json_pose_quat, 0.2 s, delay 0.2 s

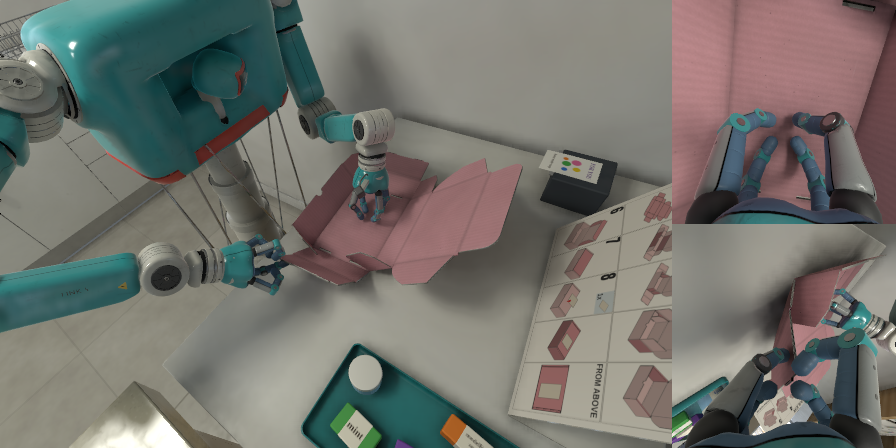R 385 -164 89, 38 73 -57, 39 43 81, 6, tips 0 0 123, 19 0 91, 0 19 91, -19 0 91. L 425 84 18, 8 -25 -97, -49 -85 18, 27, tips 0 21 123, 21 0 123, 0 -19 123, -19 0 123. Base. Camera 720 -349 605, -45 47 -76, 80 59 -11
{"right": {"position": [0.385, -0.164, 0.089], "rotation": [0.073, 0.274, 0.841, 0.460], "gripper": 0.006, "thumb": [0.000, 0.000, 0.123], "index": [0.019, 0.000, 0.091], "middle": [0.000, 0.019, 0.091], "ring": [-0.019, 0.000, 0.091]}, "left": {"position": [0.425, 0.084, 0.018], "rotation": [0.111, 0.960, -0.249, 0.070], "gripper": 0.027, "thumb": [0.000, 0.021, 0.123], "index": [0.021, 0.000, 0.123], "middle": [0.000, -0.019, 0.123], "ring": [-0.019, 0.000, 0.123]}, "base": [0.000, 0.000, 0.000]}

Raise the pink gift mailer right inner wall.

{"right": {"position": [0.384, -0.148, 0.105], "rotation": [0.066, 0.272, 0.829, 0.485], "gripper": 0.004, "thumb": [0.000, 0.002, 0.122], "index": [0.019, 0.000, 0.092], "ring": [-0.020, 0.000, 0.090]}, "left": {"position": [0.424, 0.084, 0.010], "rotation": [0.114, 0.960, -0.248, 0.067], "gripper": 0.042, "thumb": [0.000, 0.022, 0.123], "middle": [0.000, -0.034, 0.127], "ring": [-0.036, 0.000, 0.127]}}
